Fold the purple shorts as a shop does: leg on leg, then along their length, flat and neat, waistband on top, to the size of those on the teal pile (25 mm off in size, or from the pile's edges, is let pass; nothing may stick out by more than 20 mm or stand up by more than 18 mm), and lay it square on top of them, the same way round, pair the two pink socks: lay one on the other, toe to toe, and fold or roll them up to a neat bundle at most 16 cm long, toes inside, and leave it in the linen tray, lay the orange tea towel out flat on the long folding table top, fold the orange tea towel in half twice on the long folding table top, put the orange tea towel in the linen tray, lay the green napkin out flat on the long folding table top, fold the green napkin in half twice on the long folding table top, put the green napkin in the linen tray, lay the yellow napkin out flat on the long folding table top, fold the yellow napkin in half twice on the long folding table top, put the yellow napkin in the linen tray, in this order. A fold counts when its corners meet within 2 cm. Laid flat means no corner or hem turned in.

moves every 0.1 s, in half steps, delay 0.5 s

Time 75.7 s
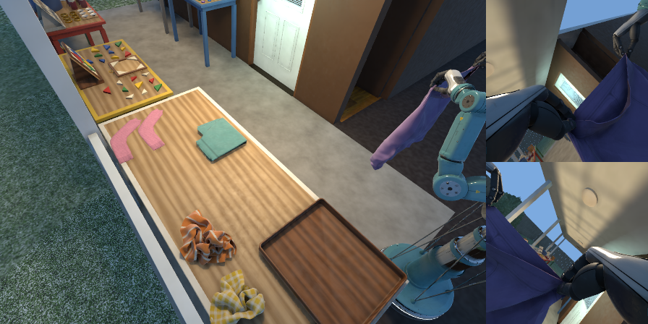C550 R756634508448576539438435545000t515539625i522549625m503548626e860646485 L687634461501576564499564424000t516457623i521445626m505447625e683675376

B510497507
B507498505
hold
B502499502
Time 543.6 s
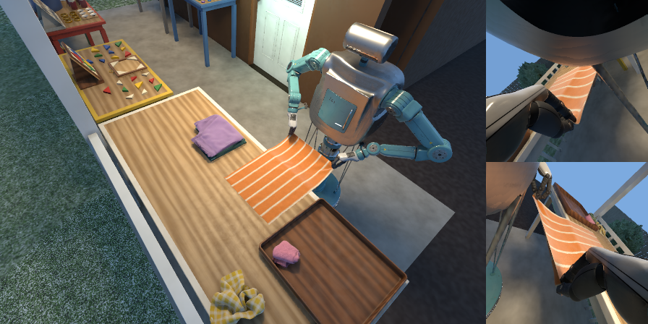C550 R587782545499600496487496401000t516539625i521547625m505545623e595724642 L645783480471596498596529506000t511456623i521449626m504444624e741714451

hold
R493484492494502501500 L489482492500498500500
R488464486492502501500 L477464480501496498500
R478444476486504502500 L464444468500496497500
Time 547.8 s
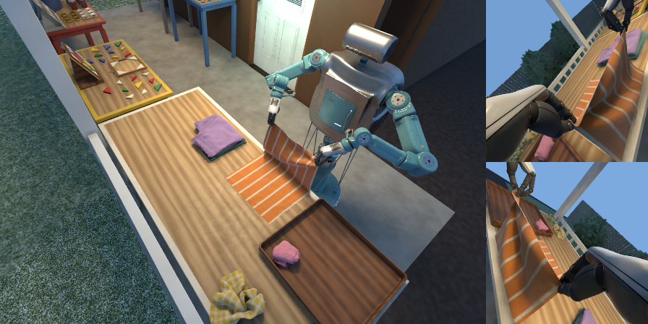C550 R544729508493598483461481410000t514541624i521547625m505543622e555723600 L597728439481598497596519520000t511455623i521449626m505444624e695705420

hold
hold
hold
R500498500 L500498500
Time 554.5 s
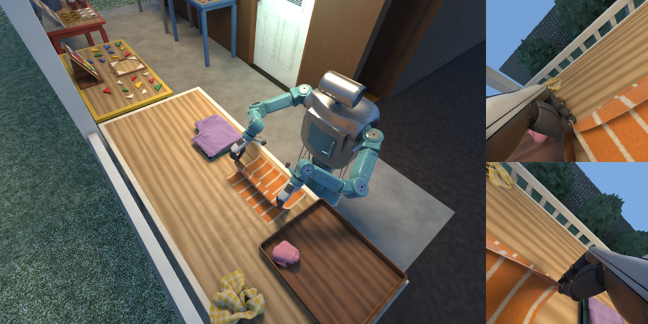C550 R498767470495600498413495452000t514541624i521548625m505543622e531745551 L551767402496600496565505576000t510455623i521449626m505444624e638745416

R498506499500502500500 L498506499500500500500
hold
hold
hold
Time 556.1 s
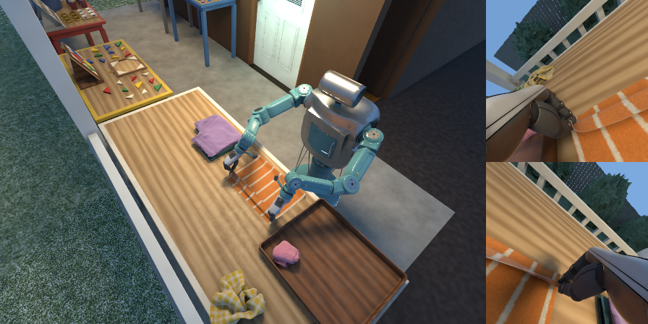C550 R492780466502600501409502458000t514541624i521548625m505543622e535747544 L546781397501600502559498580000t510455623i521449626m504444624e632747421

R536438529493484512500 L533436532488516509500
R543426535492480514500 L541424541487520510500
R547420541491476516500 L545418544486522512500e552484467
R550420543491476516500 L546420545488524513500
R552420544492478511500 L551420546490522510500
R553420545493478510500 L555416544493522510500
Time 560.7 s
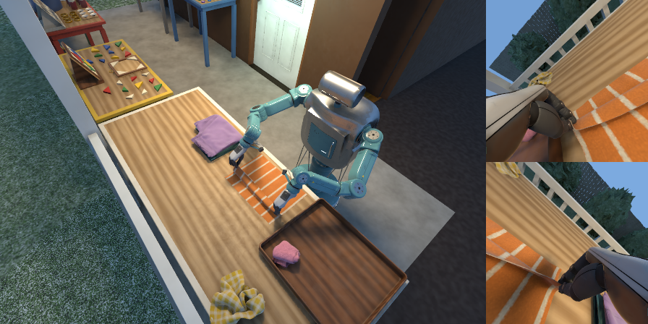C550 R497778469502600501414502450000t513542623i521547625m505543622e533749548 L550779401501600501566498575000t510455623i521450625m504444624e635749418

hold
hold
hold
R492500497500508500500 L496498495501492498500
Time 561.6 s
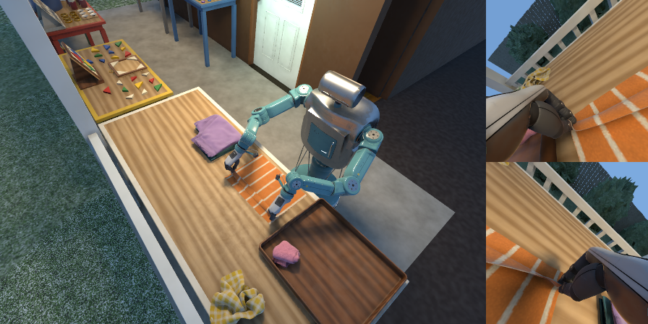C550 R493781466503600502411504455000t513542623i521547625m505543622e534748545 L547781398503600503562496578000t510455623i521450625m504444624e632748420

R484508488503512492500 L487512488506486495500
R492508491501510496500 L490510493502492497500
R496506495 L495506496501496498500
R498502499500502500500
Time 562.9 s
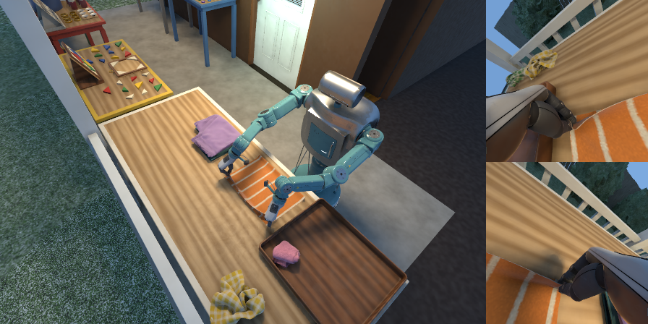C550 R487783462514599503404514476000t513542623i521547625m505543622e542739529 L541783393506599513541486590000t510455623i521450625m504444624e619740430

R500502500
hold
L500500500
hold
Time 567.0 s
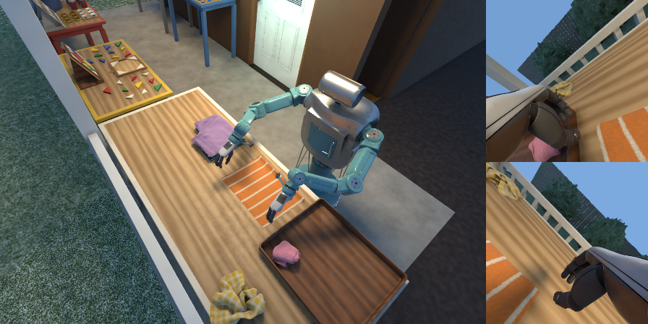C550 R481767466484598487428480434029t515525624i521568626m504568625e530744554 L542766389488598484557520580028t515475624i521431625m504431626e633742418

R593516543510488490500i500495500m500495500 L559520575508536489500i500505500m500504500
R587520538510488490500t500505500i500496500m500495500 L555522569510536490500t500496500i500505500m500504500
R582526534510488490500t500505500 L551526566510534490500t500496500i500504500m500504500
R576546529510490490500t500507498i500495499m500498499 L546546562508532489500t500496500
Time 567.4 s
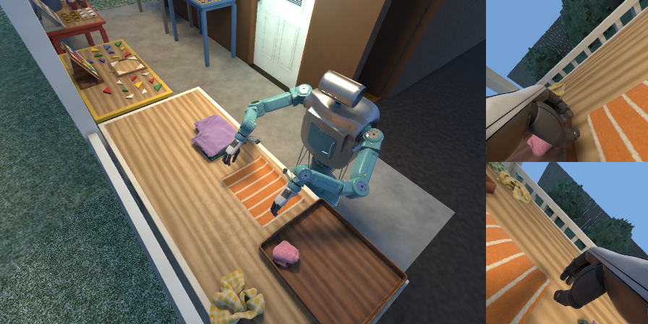C550 R497767472489599489431485429019t515528625i521562625m504563625e529747563 L552767401490599489571515569019t515471624i521436625m504437625e644745413

R566568525509490492500t500502500i501500500m500499500 L541566556506528489500t499500500m500499500
R550568517506492495500t500501500i500501500 L530568543503522492500t500494498i500505498m500502499e533522500
R533552510504496495500 L520552527504514495500t500499500i500501500m500501500
R518528503502498497500 L510530513502508497500t501495499i500503499
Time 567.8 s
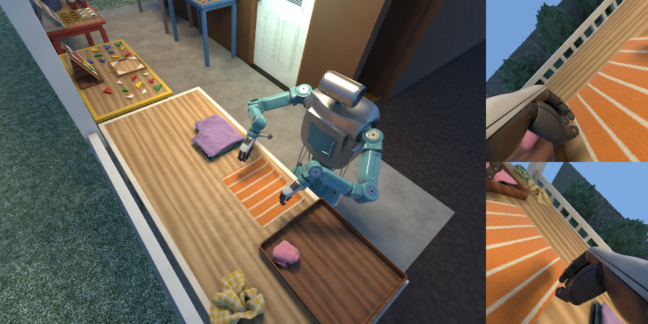C550 R515771480496600495437493422008t515535625i521556625m504557625e529750570 L564771416494600497587506549009t515466624i521442625m504442625e654749410

L504512505t501488496i500507497m500503499
Lt502480492i499512494m500506497
Lt500503501i500498501m500499500
Lt501499500i500502500m500499501
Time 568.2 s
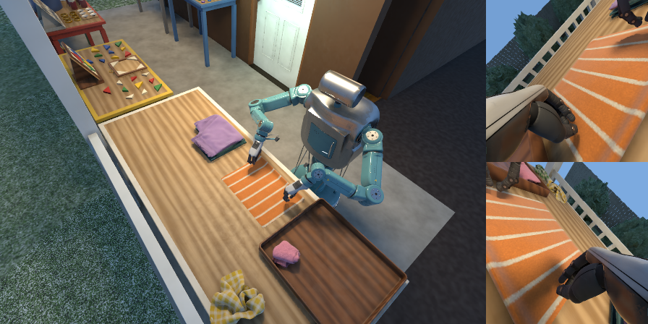C550 R526783484500600499441499419004t515537624i521556625m504556625e531756574 L570784425500600500594500535002t515462623i521446624m504444624e661753410

R500502500 L500502500t500506502i500496501m500497502
R500508500 L497506500t500504502i500497501m500498501
R500512497 L497510500
R500512497 L497512500
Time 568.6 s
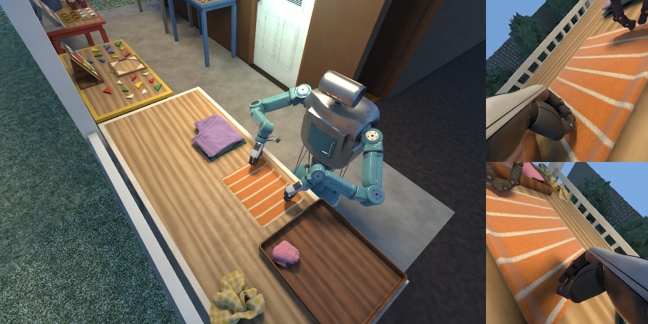C550 R527785484501600500442500419004t515538624i521556625m504556625e531757574 L571785426500600500594500533000t515457622i521447624m504447623e661754410

R500510497 L500512500
R500510497e499498502 L500510500502498501500
R501512498 L498510499
R500512500500500503500 L497510500
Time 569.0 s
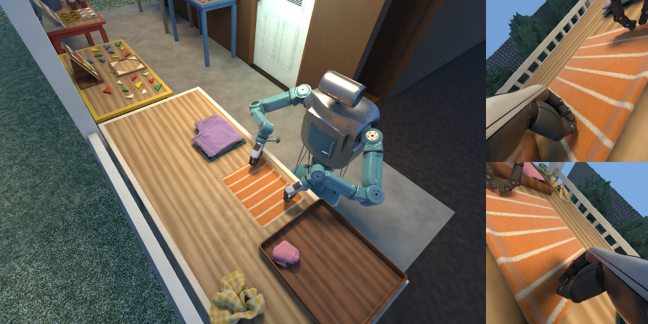C550 R527786484501600500442500419004t515538624i521556625m504556625e531758574 L570786426500600500594499533003t515462624i521444625m504444625e661754410

R500500500500500500500 L500500500
hold
Rm501501500 Li500499500
hold
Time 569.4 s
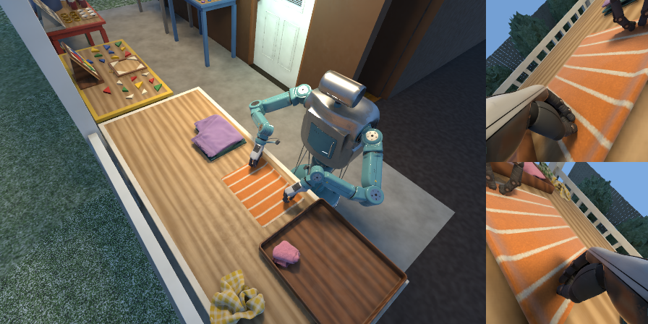C550 R527788483501600500442500419004t515538624i521556625m504556625e531758574 L570788426500600501594500534003t515463625i521445625m504444625e661755411

R500500500
Li501499500
hold
Rm499501501 L498500499
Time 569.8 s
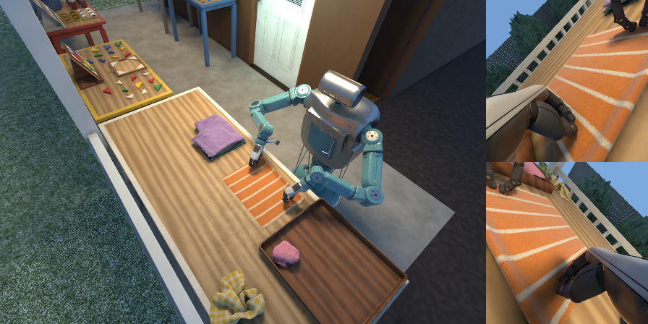C550 R527788483501600500441500419004t515538624i521556625m504556625e531758574 L570788426500600501594500534004t515462625i521444625m504444625e661755411

Rm499500500 Li500499501
hold
Lt500500499
R500502500 L500502500
Li499500500
hold
Lt500500501
R500502500
Rt500499500
Rm501500501
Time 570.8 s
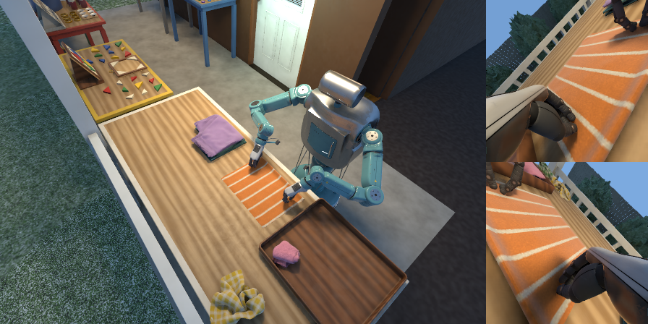C550 R527788483501600500442500419004t515538624i521556625m504556625e531758574 L570788426500600501594500534004t515463624i521444626m504444625e661755411

Li501499500
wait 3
Rm499501500 Lt500501500
R502502501 L502500501
R503502502 L505500504t500501499
R506502505 L506502505499502502500
R508502506502500501500 L507502508
R508500506m500501501 L510500507
R506500505t500499501 L510500507500500497500t500497500i499503499m500501500
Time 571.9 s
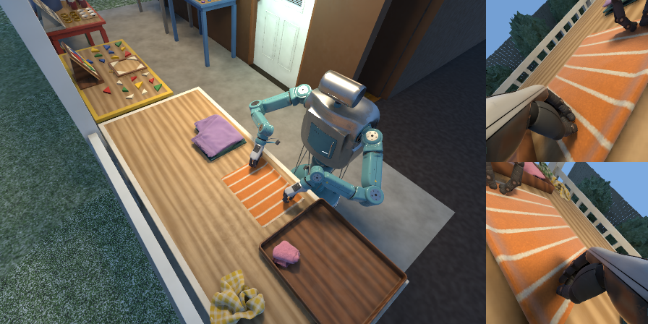C550 R527788483500600500442500419004t515537624i521556625m504556625e531758574 L570788426500600501594500534004t515462625i521443625m504444625e661755411

R505502504 L506502505t501491498i499507498m500503499
R503502502t500501500 L505502504t502486495i499511496m500505498
Lt500503501i500498501m500499501
R502502501 Li500496501m500497501
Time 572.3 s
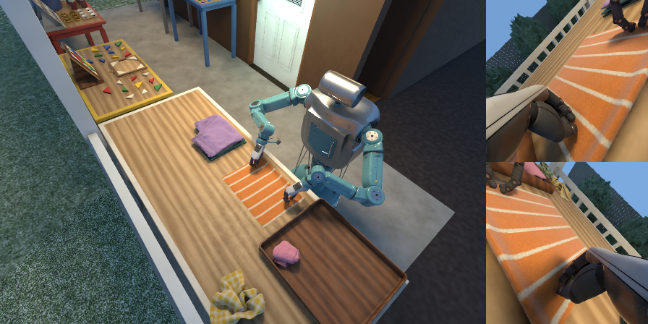C550 R529788485500600500442500419004t515537624i521556625m504556625e531758575 L572788427499600500594501533005t515463624i522443626m504444625e663755411

Rm501500500 Li500496501
Li501496501
Rt500499500
Rm500500499
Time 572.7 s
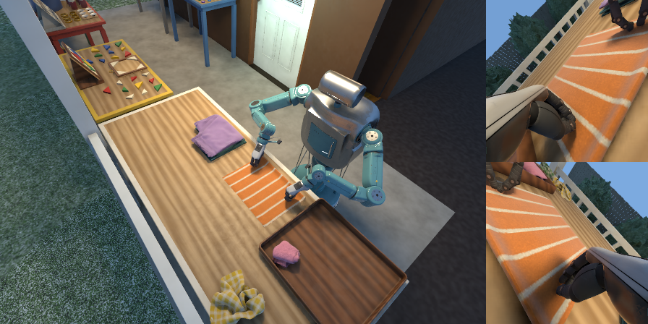C550 R529788485500600500442500419004t515538625i521556625m504557626e531758575 L573788428500600500594500533000t515457622i521447625m504447624e663755411

R502502501
R503502502 L502502504
R506500505 L507502508
R510500507 L511502508
R513502510 L513502510i500499500
R512502511 L513502510i499499500
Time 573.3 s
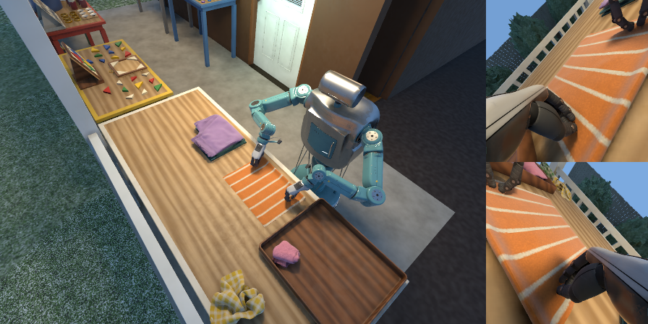C550 R530788485500600500442500419004t515538624i521556625m505557625e531758575 L573788428500600500594500533003t515462624i521444625m504444625e663755411

R511500508500502500500 L513502510i499500500
R508500506 L510502507500500500500
R506502505 L506502505i500501500
R503502502i501500500 Li500502500
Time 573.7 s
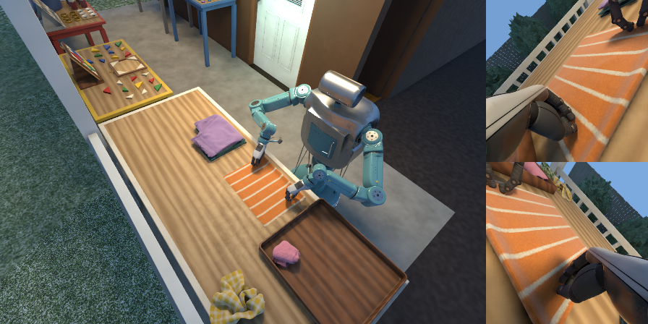C550 R531788486500600500442500419004t515538624i521556625m505557625e532758576 L575788429500600500594500533005t515462624i522442626m504443625e664756410

hold
Rm500500501 Li500502500
hold
R500500500t500496501i500502501m500502501 L500500500t500502500i500500499m500498500
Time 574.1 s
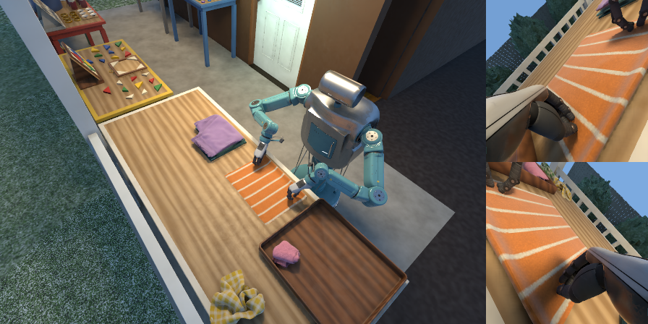C550 R533788488500600500441500419004t515538624i521556625m505557625e532759577 L577788431500600500594500533005t515463624i521442626m504443625e666756410

R498484499498498499500t500489500i499509501m499509500 L498484499t500508500i500493499m500493500
R495464496t500487500i499509500m499511500 L496464495500498500500t500509500i501490499m500492500
R477452488499506502500t500492500m500508500 L484452481502492501500
R456452479500516500500t500499500m500502500 L469454462502484501500i500497500
R431462468500520500500 L450464440500480500500
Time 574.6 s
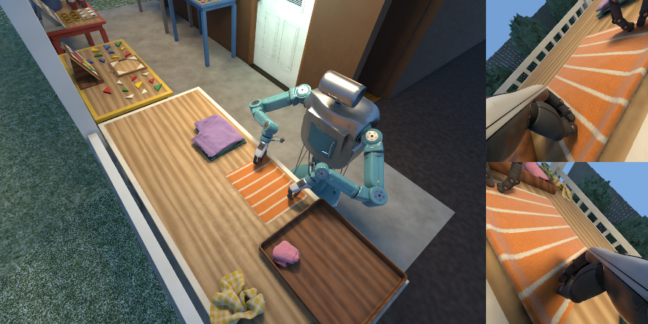C550 R534788488500600500441500419005t515537624i522557625m505557625e532759577 L577788431500600500594500533005t515463624i521443626m504443625e666756410

R413472459500522500500 L437474425498478499500m500499500
R410482450500520500500m500499500 L427484425501480498500
R417490445501518498500 L423492432501482498500
R422500444502514497500 L425502441502486497500
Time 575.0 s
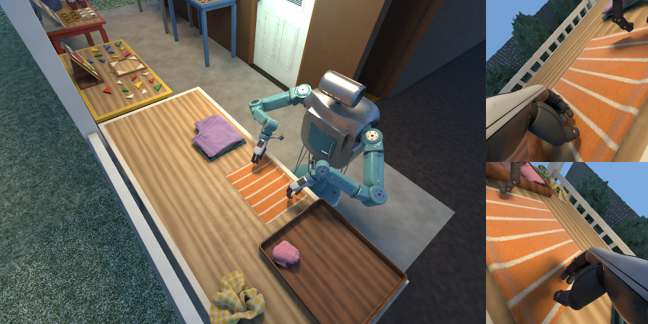C550 R529780486500600500437500422025t515526625i521565625m504567625e530755573 L574780427500600501592500539022t515471624i522434625m504435625e662752410

R424508445505510496500e509472432 L426508442502488494500e428474526
R425520443506510495500 L425518443502490494500
R427526445504510495500 L425524443502492494500
R439528454502508497500 L438528453504494495500
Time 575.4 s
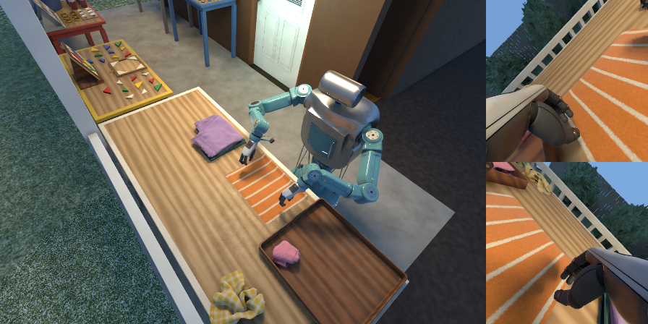C550 R511775476502600500427501432023t515528625i521566625m504566625e530751562 L560776412501600502586498552022t515472624i521435625m504434625e649749412

R452524467501506498500 L454522465501494498500
R474516481502502501500 L474514481498496499500
R489506492
hold
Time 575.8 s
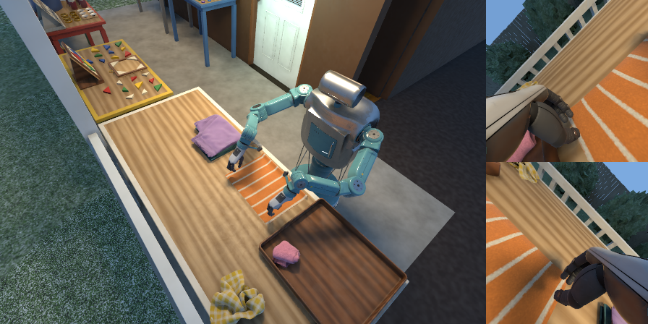C550 R496779465507600504422508438023t515528625i521566625m504565625e533745546 L544779400506600506581492558022t515472624i521435625m504434625e632744419

hold
R501500498500500500500
hold
R500500500
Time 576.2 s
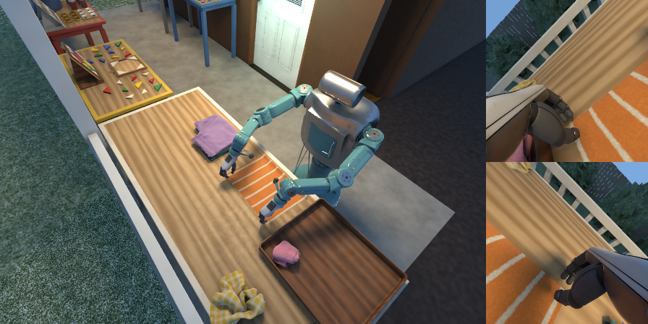C550 R490782460508599506421510440023t515528625i521566625m504565625e537741537 L538782396508599507579489560022t515472624i521435625m504434625e623740426

R499504502 L498502499
R498510503499500502500 L496510499499500502500
R495516504 L494514501
R495518504499502502500 L496518499499500502500
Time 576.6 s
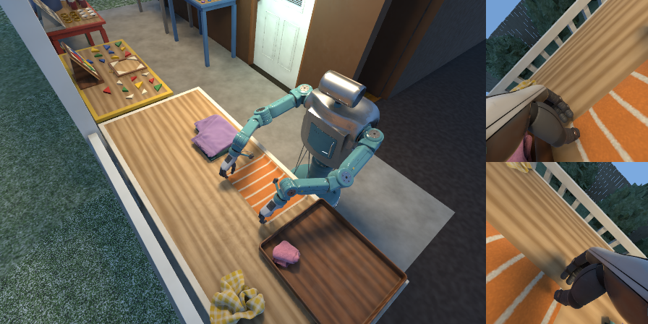C550 R489782460508600506421510440023t515528625i521566625m504565625e537741537 L538782396508599506579490560022t515472624i521435625m504434625e624740426

R495516504 L496516499499500502500
R496510502
hold
hold
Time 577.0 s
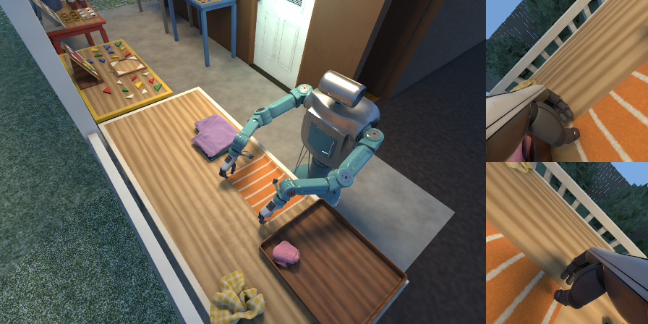C550 R489784461507600505421509440023t515528625i521566625m504565625e537743538 L537784396507600506579491560022t515472624i521435625m504434625e623741426

hold
hold
L500502500
R500506500 L498506499
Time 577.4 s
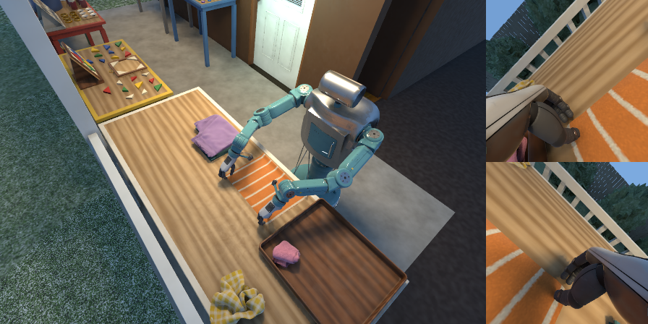C550 R488786461507600505420508440023t515528625i521566625m504565625e537744538 L537786396507600505580492560022t515472624i521435625m504434625e623742426

R500510500 L498510499499502502500
R500514500499500502500 L498510499
R502512501 L498510499
R500512503 L498510499
R499512502 L500512500
R500500500 L500500500
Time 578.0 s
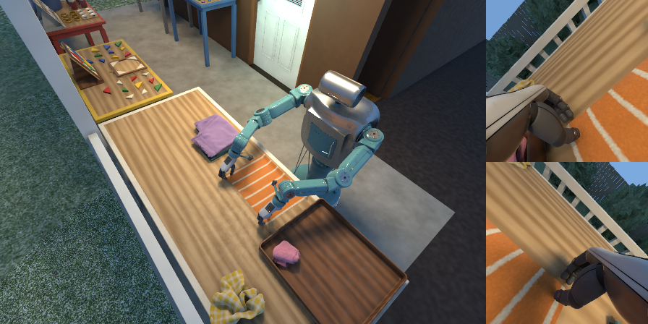C550 R488787461507600505420508440023t515528625i521566625m504565625e537744538 L537787395506600505580492560022t515472624i521435625m504434625e623743427

Li500499501
hold
hold
Ri501500500
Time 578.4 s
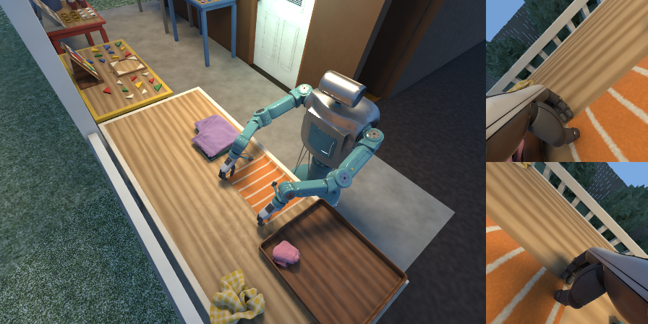C550 R488788461506600503420507440023t515528625i521565625m504565625e537745539 L536788395505600504580493559022t515472624i521435625m504435625e623743427

hold
hold
R500502500 L502502501
R500504500 L502504501
R500506500
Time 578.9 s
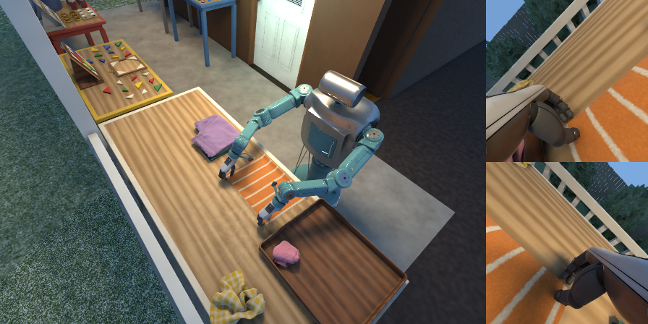C550 R488788461506600504420507440023t515528625i522565625m504565625e537745539 L536788395506600505580493559022t515472624i521435625m504434625e623743427

Ri499500500 L500506500i501499500
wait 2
Ri500500501
hold
Rt500502500m500499500 Lt500499500i500500501
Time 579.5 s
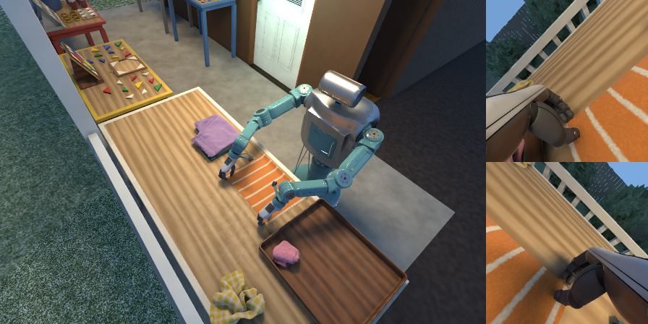C550 R488788461506600504420507440022t515528625i521565625m504565625e537745539 L537788395505600504580493559022t515472624i521435625m504434625e623744426

Rt500505500i500494500m500495500 Lt500495500i500504500m500504500
Rt500505500i500493500 Li500505500
Rt500505500i500492499m500495500 Lt500496500i500506500m500505500
Rt500505500i500492499m500495500 Lt500496500i500506500m500505500
Rt500505500i500493500m500495500 Lt500496500i500506500m500505500
Rt500506500i500495500m500495500 Lt500496500i500507499m500505500
Rt500507499i500493499m500495500 Lt500496500i500507500m500505500
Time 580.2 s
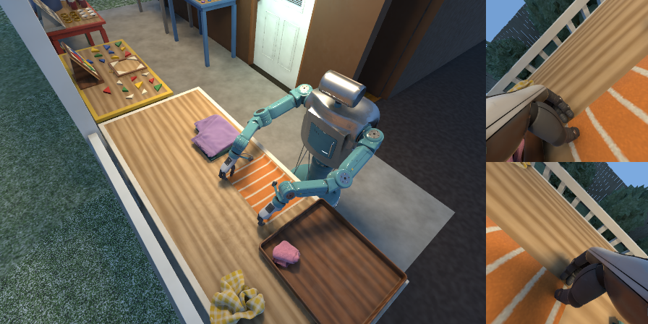C550 R488788461506600504420507440015t515532625i521561626m504562625e537745539 L536788395505600504580493559016t515468624i522437626m504437625e623744427

Rt500503499i500492498m500494500 Lt500495500i500506500m500505500
Rm500494500 L500506500t500494500i499507499m500505500
Rm500494499 L500508500t500493500i499507498m500506500
Rt500510497i499496498m500497498 Lt500492499m500506499
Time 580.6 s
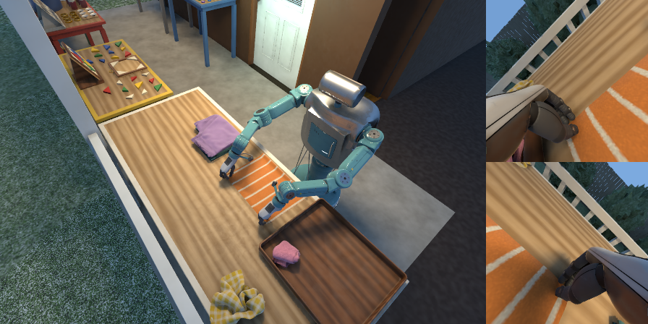C550 R488788461506600504420507440006t515534625i521555626m504556626e537745539 L537788395505600505580493559006t515465625i522444626m504443625e623744427

Rt501520494i498490496m501495497 L501508498t500494498i500502499m500502499
Rt502528489i498485493m501493495 Lt501484494i499509496m500504497
Rt503526488i498484492m501494496 L500506497t503475490i498514494m500506497
Rt504524489i499483492 Lt504470487i498516492m501508496
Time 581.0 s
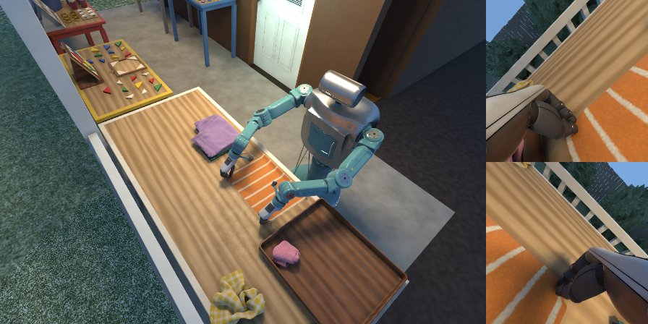C550 R488788461506600504420507440000t516535625i521548625m504550626e537745539 L536788396506600505580493559000t515462626i521451625m504448626e623744427

hold
hold
hold
R497498500503500500500 L501496498
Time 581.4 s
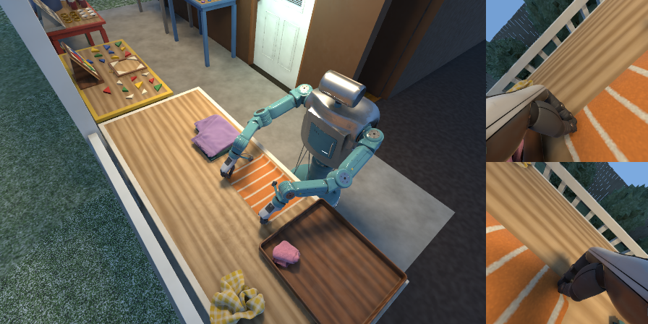C550 R489788461506600504420507440000t514542624i521547624m504547623e537746539 L537788396506600505580492559000t513459625i521454624m504453624e623744427

R499488502 L501486498501498498500
R503478502499500502500 L503476500499498502500
R508470506495500506500 L505468506496500505500
R513468510494500508500 L513468510494500508500
R515470514495500506500 L516470515494500508500
